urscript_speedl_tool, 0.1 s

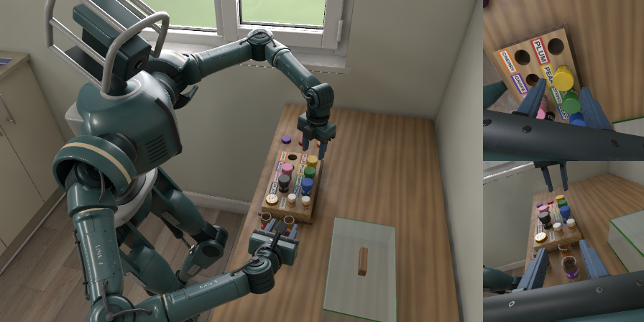R 69 815 641, 33 34 88, 93 1 -36, 48. L 188 828 949, -2 100 1, 70 2 -71, 52. Base. Camera 1752, -3 67 74, 100 5 0

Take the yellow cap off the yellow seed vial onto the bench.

speedl(in_tool([0.000, 0.000, 0.000, 0.00, 0.00, 0.00]), a=5) # right
rq_move(143) # right
speedl(in_tool([0.009, -0.002, 0.080, 0.00, 0.00, 0.00]), a=5) # left
rq_move(136) # left
set_base([0.000, 0.000, 0.00])
